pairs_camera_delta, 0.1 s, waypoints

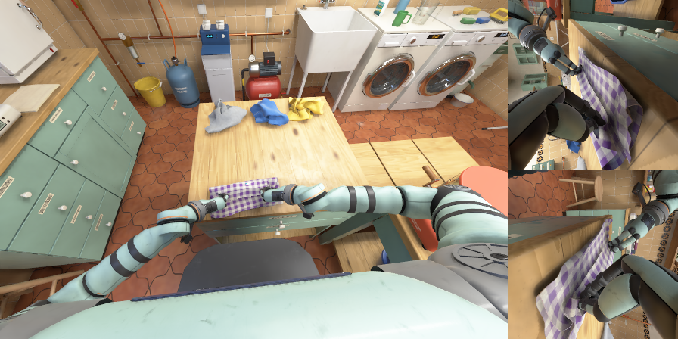R 48 79 635, -15 -16 98, -98 16 -13, 0, tips 13 27 103, 18 37 104, 4 35 103. L -129 104 618, -10 -17 98, -98 20 -7, 0, tips 10 -46 99, 18 -41 104, 5 -49 107. Base. Head -6 54. Camera 1425, 1 -53 -85

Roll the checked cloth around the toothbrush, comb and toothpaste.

R: position x=+0 y=+0 z=+0 rotation rx=-0.2 ry=+0.1 rz=-0.1 thumb thumb_x=+0 thumb_y=+1 thumb_z=+1 index index_x=+0 index_y=+13 index_z=+2 middle middle_x=-1 middle_y=+15 middle_z=+2 | L: position x=+0 y=+0 z=+0 rotation rx=-0.2 ry=+0.0 rz=+0.0 thumb thumb_x=+3 thumb_y=+19 thumb_z=+5 index index_x=+0 index_y=-10 index_z=+1 middle middle_x=-2 middle_y=-3 middle_z=-2 | head pan=+0.1 tilt=-0.3
